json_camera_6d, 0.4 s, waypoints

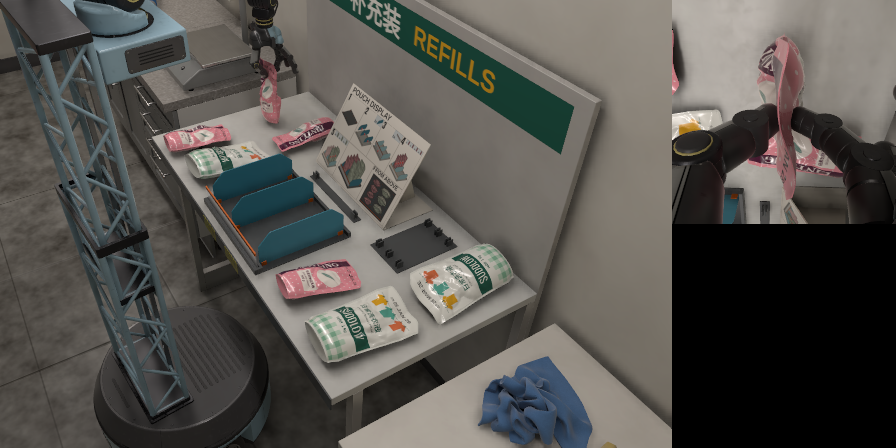R -244 -547 2294, 0 75 66, 86 -34 39, 2, tips 0 -12 176, 30 95 176, 0 13 178, -30 94 177. Camera 1301, 0 -75 -66
{"arm": {"position": [-0.244, -0.547, 2.294], "rotation": [-0.513, -0.566, 0.645, 0.858, -0.336, 0.388], "gripper": 0.002, "thumb": [0.000, -0.012, 0.176], "index": [0.030, 0.095, 0.176], "middle": [0.000, 0.013, 0.178], "ring": [-0.030, 0.094, 0.177]}}

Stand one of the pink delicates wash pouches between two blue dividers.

{"arm": {"position": [-0.245, -0.586, 2.219], "rotation": [-0.514, -0.567, 0.644, 0.857, -0.316, 0.406], "gripper": 0.000, "thumb": [0.000, -0.001, 0.171], "index": [0.030, 0.095, 0.176], "middle": [0.000, -0.003, 0.171], "ring": [-0.030, 0.095, 0.176]}}
